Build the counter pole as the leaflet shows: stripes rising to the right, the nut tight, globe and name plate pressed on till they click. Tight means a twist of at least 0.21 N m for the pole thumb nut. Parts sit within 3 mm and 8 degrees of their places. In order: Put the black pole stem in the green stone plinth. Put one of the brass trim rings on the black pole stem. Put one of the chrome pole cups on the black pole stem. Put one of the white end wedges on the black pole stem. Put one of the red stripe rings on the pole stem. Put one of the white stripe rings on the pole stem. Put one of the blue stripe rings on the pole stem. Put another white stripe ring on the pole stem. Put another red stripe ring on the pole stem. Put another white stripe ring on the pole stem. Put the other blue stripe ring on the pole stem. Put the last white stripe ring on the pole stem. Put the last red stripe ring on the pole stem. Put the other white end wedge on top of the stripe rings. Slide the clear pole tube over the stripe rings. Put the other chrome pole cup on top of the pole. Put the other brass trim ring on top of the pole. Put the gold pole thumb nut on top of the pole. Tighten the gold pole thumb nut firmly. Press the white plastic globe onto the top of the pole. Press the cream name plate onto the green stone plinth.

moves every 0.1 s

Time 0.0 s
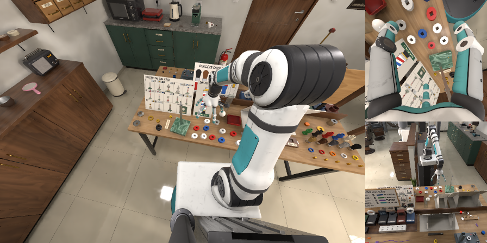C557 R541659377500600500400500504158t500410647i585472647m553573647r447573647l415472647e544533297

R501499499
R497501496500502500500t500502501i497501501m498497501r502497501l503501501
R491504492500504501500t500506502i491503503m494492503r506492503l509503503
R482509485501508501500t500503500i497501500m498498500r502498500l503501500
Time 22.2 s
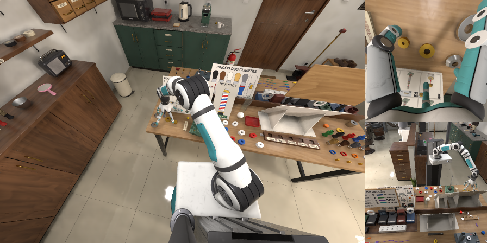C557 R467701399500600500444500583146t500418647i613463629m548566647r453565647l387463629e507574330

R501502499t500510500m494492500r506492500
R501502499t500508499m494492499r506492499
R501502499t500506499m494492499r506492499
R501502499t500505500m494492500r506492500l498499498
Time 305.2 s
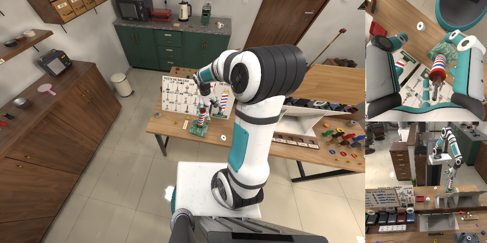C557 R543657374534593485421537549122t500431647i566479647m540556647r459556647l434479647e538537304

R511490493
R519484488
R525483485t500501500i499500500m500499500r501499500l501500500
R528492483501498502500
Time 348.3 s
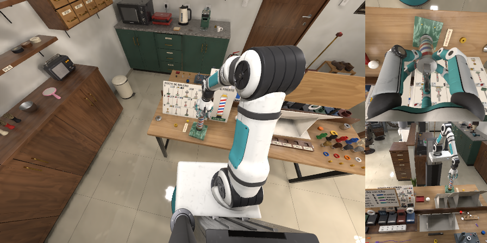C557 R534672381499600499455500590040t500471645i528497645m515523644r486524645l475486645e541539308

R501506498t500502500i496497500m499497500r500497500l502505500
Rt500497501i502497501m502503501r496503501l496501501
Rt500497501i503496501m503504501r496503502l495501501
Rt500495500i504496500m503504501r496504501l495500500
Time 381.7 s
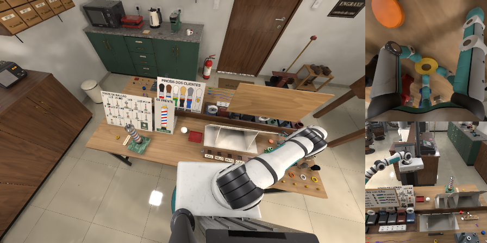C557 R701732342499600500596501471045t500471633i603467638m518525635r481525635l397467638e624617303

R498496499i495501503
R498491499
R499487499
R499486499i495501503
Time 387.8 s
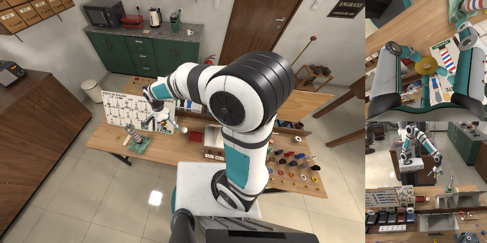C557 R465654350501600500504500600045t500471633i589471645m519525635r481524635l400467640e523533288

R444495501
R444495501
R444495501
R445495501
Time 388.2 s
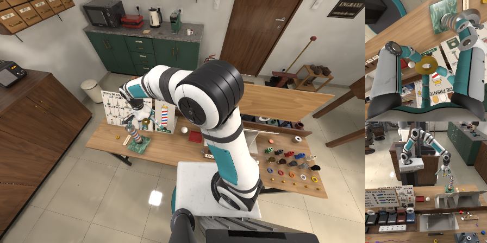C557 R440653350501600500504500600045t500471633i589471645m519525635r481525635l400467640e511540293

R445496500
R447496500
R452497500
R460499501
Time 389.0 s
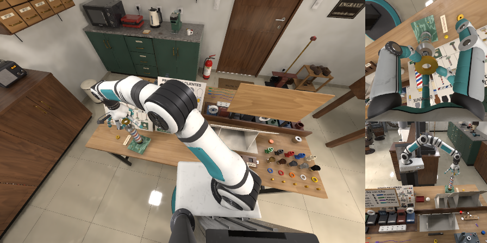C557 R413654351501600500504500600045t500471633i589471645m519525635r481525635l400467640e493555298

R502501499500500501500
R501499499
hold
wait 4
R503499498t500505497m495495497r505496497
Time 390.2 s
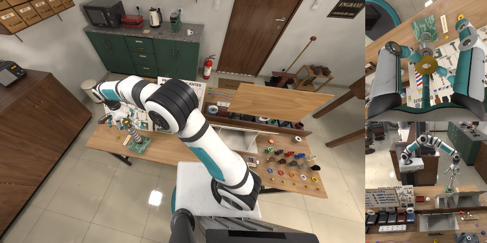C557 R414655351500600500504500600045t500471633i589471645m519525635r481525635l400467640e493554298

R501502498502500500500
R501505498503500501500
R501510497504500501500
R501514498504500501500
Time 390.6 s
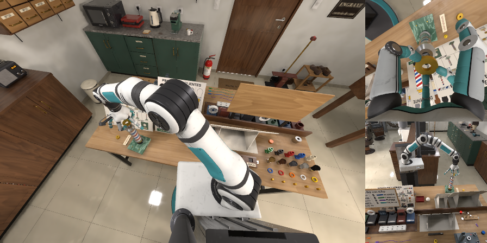C557 R414657351499600503504497600045t500471633i589471645m519525635r481525635l400467640e493554298

R500518498
R501519498
R501514499
R501508499t500504497m496496497r504497497
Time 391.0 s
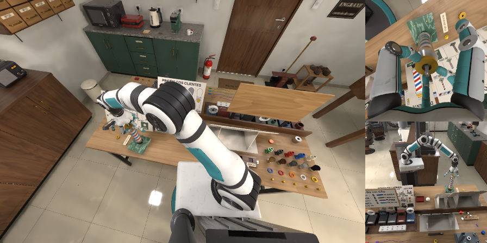C557 R413665351499600505504495600045t500471633i589471645m519525635r481525635l400467640e491556298

R501503499t500501499m499499499r501499499
Rt500499500m500500501r500500501
R501497499m500501501
R501495499t500498500m501502503r499502503
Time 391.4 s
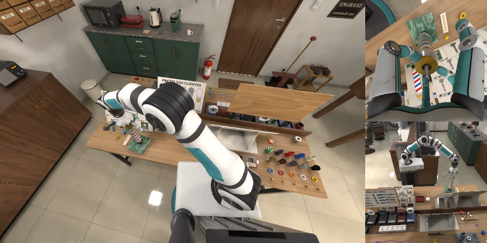C557 R413666351499600505504495600047t500469633i589471645m519526635r481525635l400467640e491556298

R501491499t500498500m501502504r499502504
R501487498t500497501i503499499m502503505r498503505l498499499
R501483498t500494505i510497495m504505507r496506507l494498496
R501483499t500493508i516495491m504505506r496506506
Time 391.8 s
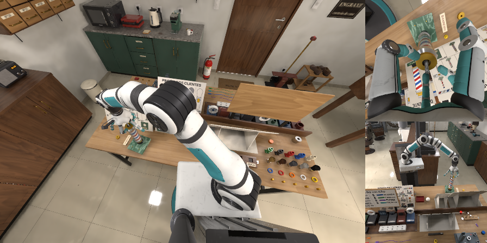C557 R413661351499600505504495600056t500466635i592470643m522530641r478529641l399467639e492555298

R501489499i516495490m502504503r498504503
Ri514496490m500501499r500501499l493498494
R501498499i509497493l492498493
Rm500499498r501499498
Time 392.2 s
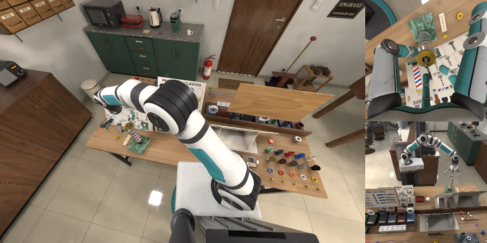C557 R413659351499600505504495600064t500461642i610465632m524533643r476533643l391465633e493554297

Ri503499497
R502495499r500500499
R502489499
R502480499i503499497
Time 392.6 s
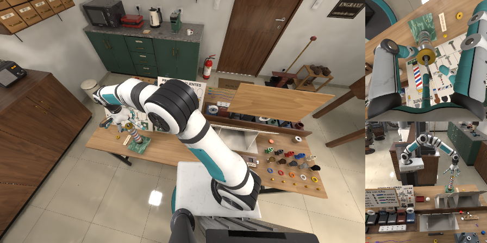C557 R413657351499600505504495600063t500461641i610464632m524532642r477532642l388464629e493553297

R501473500
R501469499
R501469499
R501475498i502499498
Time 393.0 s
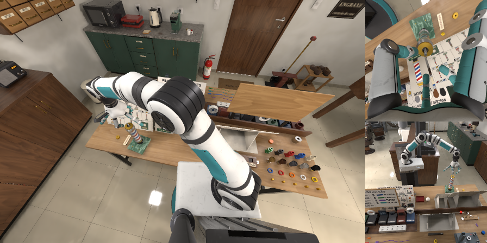C557 R413645351499600505504495600063t500461641i612464630m524532642r477532642l388464629e496550295

R501483498
R501491499
Ri500500499
hold
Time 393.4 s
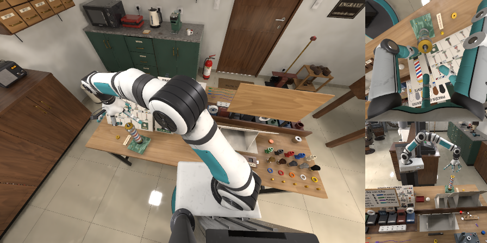C557 R413641351499600505504495600063t500461641i613463629m524532642r477532642l388464629e497549295

hold
Ri503499497 B500501500
Ri504499496 B501508500
B504521500
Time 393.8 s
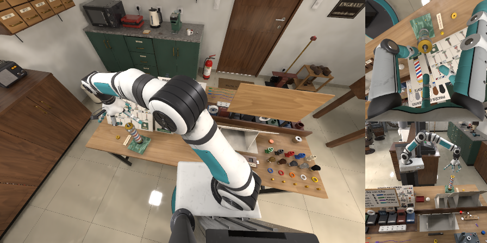C557 R413640351499600505504495600063t500461641i610464632m524532642r477532642l388464629e496549295

B506535500
R497501500 B508544500
B509548500
B508547500
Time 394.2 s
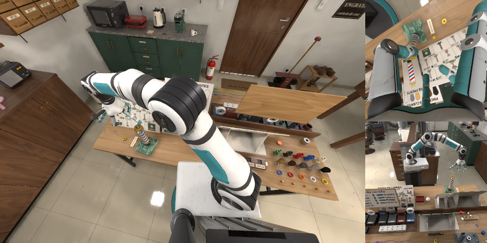C557 R413641351499600505504495600063t500461641i610464632m524532642r477532642l388464629e497549295

B507540500
B505528500
B503514500
hold
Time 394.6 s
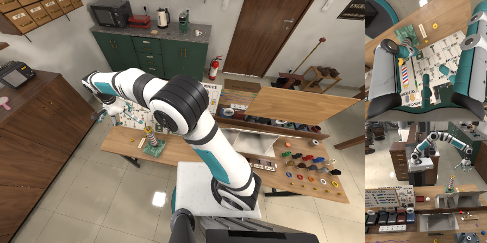C557 R415641351499600505504495600063t500461641i610464632m524532642r477532642l388464629e499548294

hold
hold
hold
hold
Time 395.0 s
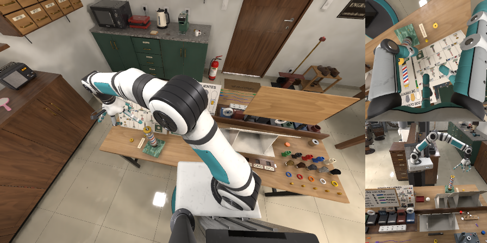C557 R413640351499600505504495600063t500461641i610464632m524532642r477532642l388464629e497549295

hold
hold
Ri502499498
R501499499t500495503i499500500m503504502r497504502l502500502
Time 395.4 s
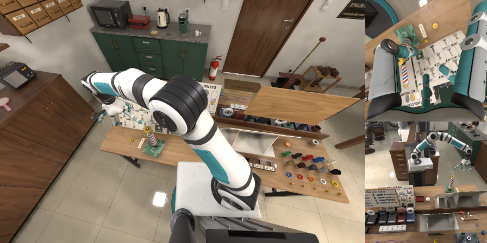C557 R413640351499600505504495600063t500461641i610464632m524532642r477532642l388464629e497549294

Rt500480508i492502506m511516507r489515507l510503508
Rt500467508i483505511m518526507r480527507l520506514
Rt500458502i481506511m524534502r475534502l524508514
Rt500471498i486505506m519527498r481527498l518506510
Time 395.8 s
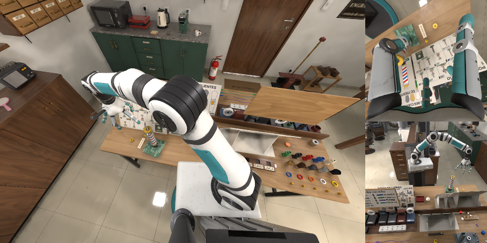C557 R413641351499600505504495600126t500428650i592470645m541557650r458557650l404469642e497549295

Rt500483497
Rt500492498
hold
Rt500499500
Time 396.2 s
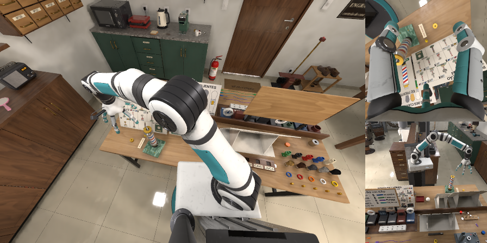C557 R413641351499600505504495600158t500409647i585472647m552573647r448573647l414472647e497549295

Rt500503500i499500500m500499500r500499500l501500500
R501502499500499500500t500504501i496501502m498497501r502496502l504501502
R500506499500498500500t500501500i499500500m500500499r500499500l501500500
R497514500500497500500t500502500i496501500m499498500r502497500l503501500
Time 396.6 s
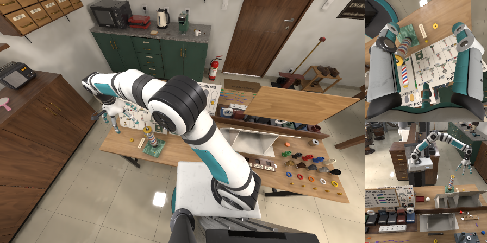C557 R413642351499600505502495600158t500412647i583473647m551571647r449571648l416473648e496550295

R495520500500495500500t500505499m498497499r502497499l504501499
R494524501500494500500t500508499i496501499l507502499
R495525501499494500500t500504500i496502500m497496500r502497500l504501500
R495526501499494500500t500504500i493502500m497495500r504495500l505502500
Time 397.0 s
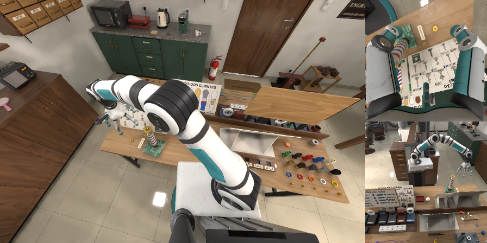C557 R410652352499600504494496600149t500419647i578474647m549567647r451567647l423475647e492554297

R494526501500493500500t500506500m497496500r503496500l505502500
R494526501500493500500t500509500i493502500m496494500r504494500l508503500
R495526501500494500500t500508500i495502500m495493500r505494500l509503500
R495526501500494501500t500507500i493503500m494492500r506492500l510503500
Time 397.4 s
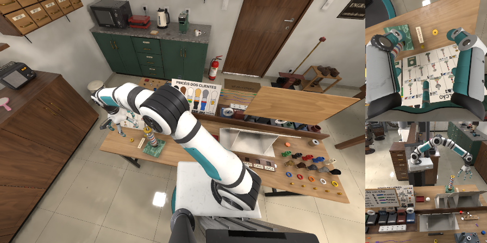C557 R408664353499600503485497599132t500427647i571477647m544560647r456560647l430477647e488561300

R494526500500493501500t500506500i492503500m493491500r507491500l510503500
R494527500499493500500t500505500i490503500m493491500r506491500l510503500
R494527501499493500500t500506500i490503500m494492500r506492500l504501500
R494529502500493500500t500506500i489503500m494492500r506492500l505502500
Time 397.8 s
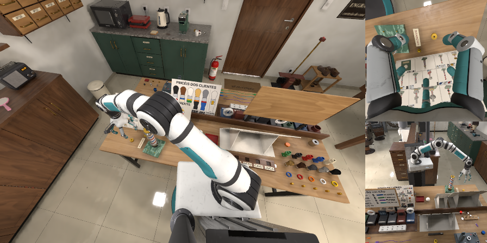C557 R404676353499600502475498597110t500434647i560480647m536550647r464550647l441481647e483568303

R494530501500493500500t500507500i490503500m497496500r503496500l505502500
R493532501500493500500t500508500i490503500m497495500r503496500l508503500
R492532502500492500500t500508500i495502500m497495500r503495500l510503500
R492533502500492500500t500508500i495502500m495493500r505493500l511503500
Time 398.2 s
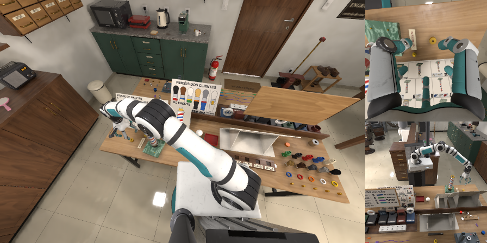C557 R401690354499600501464498593094t500444647i550484647m532544647r468544647l448483647e478579305

R492533501500492500500t500509500i495502500m494492500r506492500l511503500
R493533501500492500500t500510500i492503500m493491500r507491500l511504500
R493532501500492500500t500511500i490503500m493491500r507491500l505502500
R493532502499492500500t500511500i489504500m493491500r507490500l505502500
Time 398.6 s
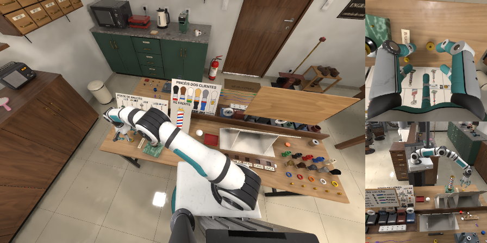C557 R397705355500600501453499588070t500455647i542486647m525534647r475535647l460487647e474592308

R493532502499492500500t500511500i490503500m497495500r503495500l505502500
R495528501500494501500t500506500i495502500m497495500r503495500l505502500
R497522500501496501500t500505500i495502500m498497500r503497500l506502500
R498514499t500502499i497501499m498498499r502497499l503501499
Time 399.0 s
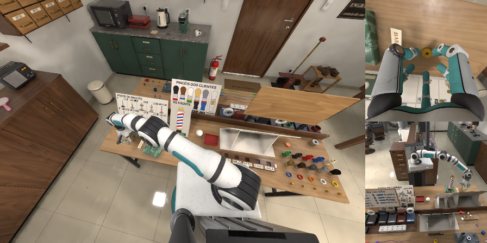C557 R395717356500600500445500584053t500466647i533489647m521528647r479528647l465489647e472606309

R500508499500499500500t500507498i491503497m494493497r506492497l509503497
R501503499t500501500i499500500m499499500r501499500l502501500
Rt500503499i495501498m497496498r503496498l505501498
Rt500498501i503499501m502502501r498503501l498499501
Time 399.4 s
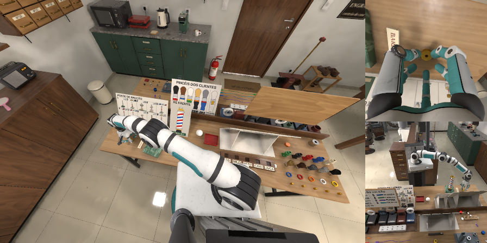C557 R394720356500600500444500583043t500470646i528491645m517524645r483523645l471491645e471609309

Ri502499501
Rt500498501
hold
hold
R501503499
